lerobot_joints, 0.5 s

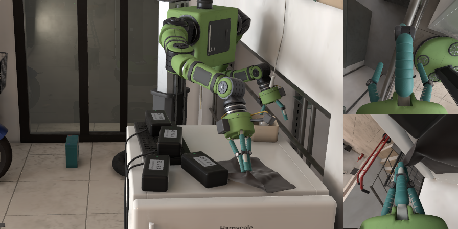R joints 80 53 -84 39 -108 50 -48, 647 -612 925, 50 -35 -79, -48 65 -59, 5. L joints -31 11 -5 144 1 -84 12, 317 213 777, 48 0 -88, 0 -100 0, 102. Torso joints 712. Camera 1345 -1821 1513, -59 75 -31, 78 63 3
{"right_j1.pos": 80.0, "right_j2.pos": 52.8, "right_j3.pos": -84.2, "right_j4.pos": 38.7, "right_j5.pos": -108.2, "right_j6.pos": 49.5, "right_j7.pos": -47.9, "right_grip.pos": 4, "left_j1.pos": -30.6, "left_j2.pos": 10.8, "left_j3.pos": -4.7, "left_j4.pos": 143.7, "left_j5.pos": 1.4, "left_j6.pos": -83.9, "left_j7.pos": 11.6, "left_grip.pos": 100, "t1.pos": 712.0}

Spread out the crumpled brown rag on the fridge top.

{"right_j1.pos": 76.3, "right_j2.pos": 52.1, "right_j3.pos": -86.3, "right_j4.pos": 37.7, "right_j5.pos": -110.1, "right_j6.pos": 41.3, "right_j7.pos": -63.7, "right_grip.pos": 7, "left_j1.pos": -30.7, "left_j2.pos": 10.8, "left_j3.pos": -4.7, "left_j4.pos": 143.7, "left_j5.pos": 1.5, "left_j6.pos": -83.8, "left_j7.pos": 11.6, "left_grip.pos": 100, "t1.pos": 712.0}
